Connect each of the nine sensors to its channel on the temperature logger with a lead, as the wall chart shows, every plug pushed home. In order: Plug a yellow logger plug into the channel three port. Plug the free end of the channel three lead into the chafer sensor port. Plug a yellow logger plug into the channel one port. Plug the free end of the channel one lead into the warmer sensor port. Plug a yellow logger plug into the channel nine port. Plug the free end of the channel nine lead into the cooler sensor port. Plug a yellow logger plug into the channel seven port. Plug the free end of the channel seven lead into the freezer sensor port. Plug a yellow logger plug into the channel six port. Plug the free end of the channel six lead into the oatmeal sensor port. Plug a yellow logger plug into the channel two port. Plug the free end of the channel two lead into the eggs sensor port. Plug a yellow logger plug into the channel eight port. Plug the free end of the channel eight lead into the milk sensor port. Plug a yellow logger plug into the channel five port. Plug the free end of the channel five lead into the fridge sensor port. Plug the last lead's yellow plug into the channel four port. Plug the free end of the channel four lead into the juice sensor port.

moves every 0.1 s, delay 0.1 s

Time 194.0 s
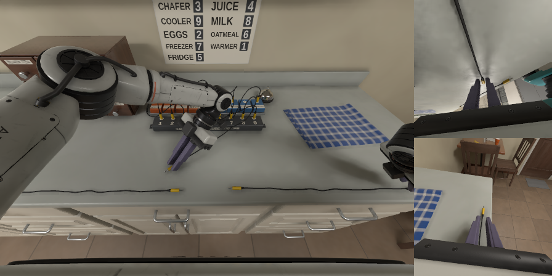C550 R645602291570571500500501400017e635536229 L468610309443570457560500420017e450530301 E500550

hold
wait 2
L499503499
hold
hold
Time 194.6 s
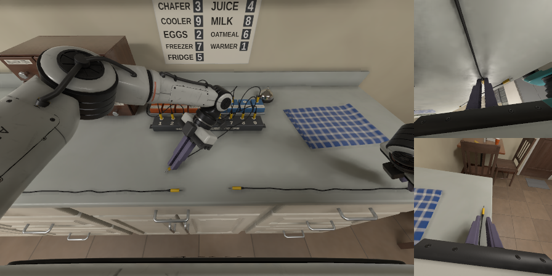C550 R645602291570571500500500400017e635536229 L468610309443570457560500420009e450530301 E500550

hold
L500492497501500498500e494488500
L500481494502500497500e488476499
L501469494505500493500
L504462496508499490500
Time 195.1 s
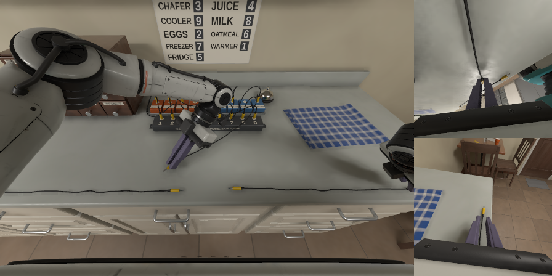C550 R645602291570571500500500400017e635536229 L468602307447575461560500420009e444521300 E500550

L508458504510499487500
L513458513511499486500e475464489
L517462522511499485500e482471489
L519469528511499485500
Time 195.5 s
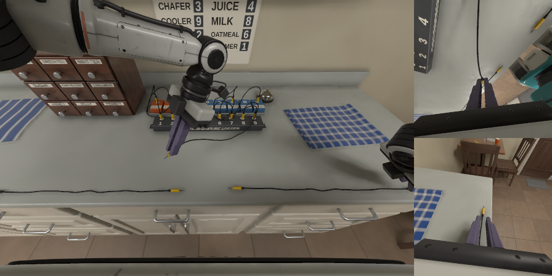C550 R645602291570571500500501400017e635536229 L473584312465590475561501421009e432505296 E500550

L520475533512499485500
L520480536512500485500
L519484537512500485500
L517487537512499485500e488496497
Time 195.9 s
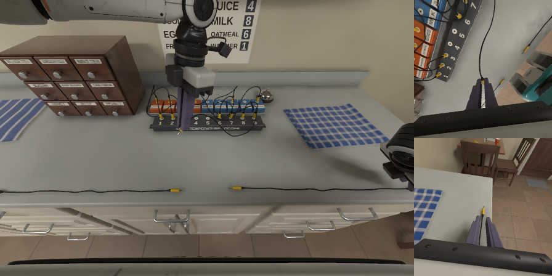C550 R645602291570571500500500400017e635536229 L482575328487599491562501421009e427502294 E500550

L515488538513499485500e487497497
L513489540513499485500e486502498
L512491542512500485500e486507500
L510493543512500485500e485509501
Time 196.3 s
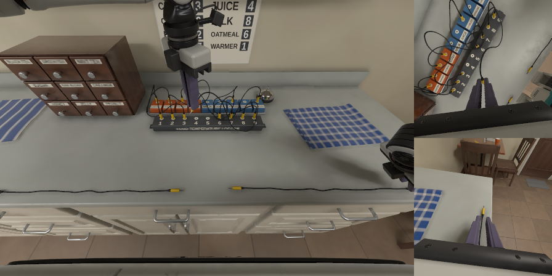C550 R645602291570571500500501400017e635536229 L489570347513599511563501422009e422503293 E500550

L509496542513499485500e484511501
L508497541513499485500e484513501
L508497541513499484500e484516502
L508498542513499484500e485518502
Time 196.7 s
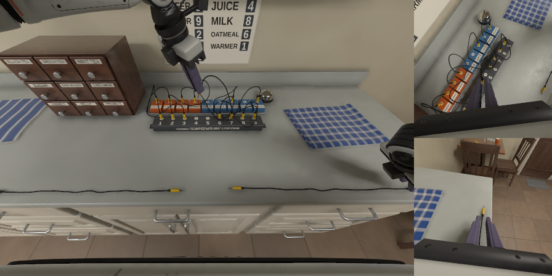C550 R645602291570571500500501400017e635536229 L492568366534589530564501423009e416509294 E500550

L508500541513499485500e489520503
L509503540512500485500e492523504
L508513538511500486500
L507525535509499488500
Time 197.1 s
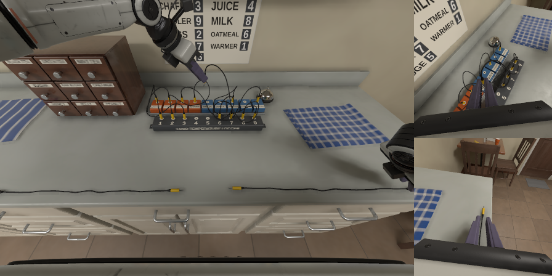C550 R645602291570571500500501400017e635536229 L496572383551574543565500424009e413519296 E500550

L506535526506499493500
L505540516
L503537508
L501531503
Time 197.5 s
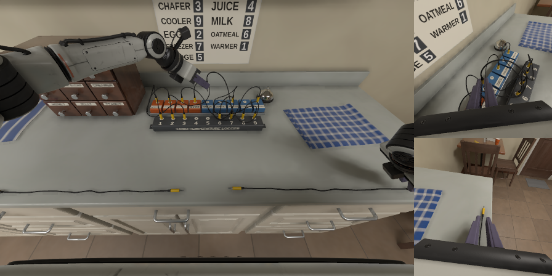C550 R645602291570571500500500400017e635536229 L497588390554570546565500424009e416532298 E500550

L500523500e503509501
L499517499e501505501
L499510500
L500506500
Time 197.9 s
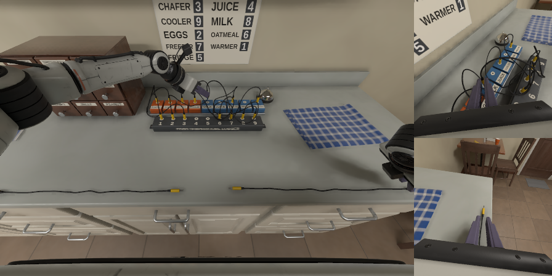C550 R645602291570571500500500400017e635536229 L497594390554570546565500424009e416535299 E500550

L501502500
L501502500
hold
hold
